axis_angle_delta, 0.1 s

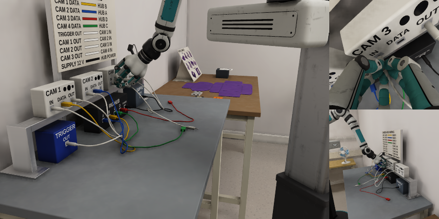R 674 274 172, 52 53 -68, -48 -48 -74, 8, tips 0 -11 144, 10 -3 145, 8 10 145, -8 10 146, -10 -2 145. Base. Camera -434 651 401, 84 -45 -29, -47 -88 0

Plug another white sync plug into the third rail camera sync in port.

position: 0.8 0.7 0.2; rotation: 0.26 -0.96 0.00 0.6; gripper: 0.0; thumb: 0.0 0.8 -0.5; index: -1.3 0.5 -0.8; middle: -1.0 -1.3 -1.0; ring: 1.0 -1.4 -1.0; little: 1.4 0.3 -0.9
base: 0.0 0.0 0.0
